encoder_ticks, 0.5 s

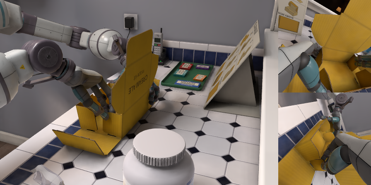R joints 101 38 -73 110 69 -53 -32, 743 42 82, 54 5 -84, -5 100 3, 2, tips 19 46 152, 28 69 155, 5 68 153. L joints 57 64 -32 110 89 -39 48, 715 240 52, -1 -83 -56, -100 -5 8, 119, tips 21 33 141, 30 -147 143, 6 -145 144. Torso joints 424. Base. Camera 1149 -580 474, -39 82 -41, 90 43 0
3198,2478,1221,3299,2830,1450,1684,2,19,46,152,28,69,155,5,68,153,2695,2781,1683,3303,3064,1604,2598,119,21,33,141,30,-147,143,6,-145,144,424,0,0,2048

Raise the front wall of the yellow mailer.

3232,2477,1278,3228,3064,1344,1720,42,21,25,153,30,89,154,5,89,154,2695,2782,1682,3305,3059,1606,2603,119,21,26,144,30,-138,146,6,-141,146,424,0,0,2048
